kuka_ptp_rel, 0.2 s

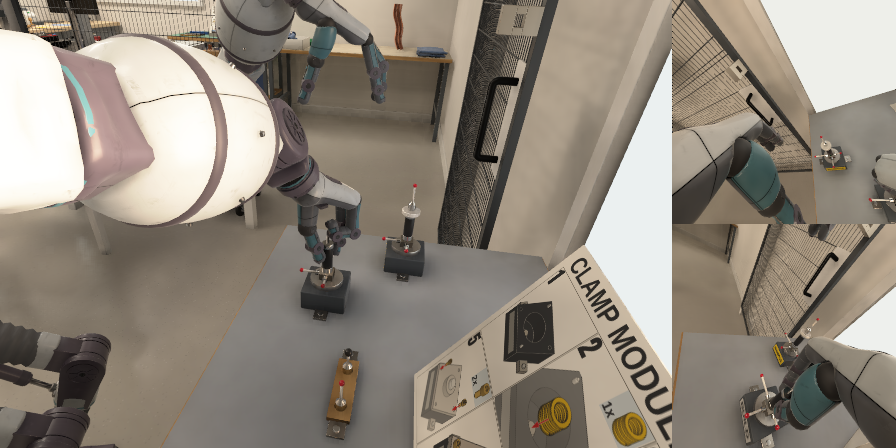R joints -18 129 51 121 73 -45 55, 714 -158 111, 0 0 -100, 93 38 0, 5, tips 21 40 153, 24 75 155, 9 56 88. L joints 120 21 -48 101 52 -115 56, 775 14 334, 0 0 -100, -100 0 0, 119, tips 21 14 152, 30 -130 154, 6 -130 154. Torso joints 287. Base. Camera 582 -694 496, 22 83 -52, 97 -24 3

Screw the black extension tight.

R: PTP_REL {A1 -0.04, A2 0.01, A3 -0.01, A4 -0.05, A5 0.02, A6 0.03, A7 -0.04}
R: GRIP(10.9)
R: SET_thumb({thumb_x 0.8, thumb_y -4.9, thumb_z 0.0})
R: SET_index({index_x -0.3, index_y 4.8, index_z 0.0})
L: PTP_REL {A1 -0.01, A2 -0.02, A3 -0.03, A4 -0.06, A5 -0.02, A6 0.03, A7 -0.02}
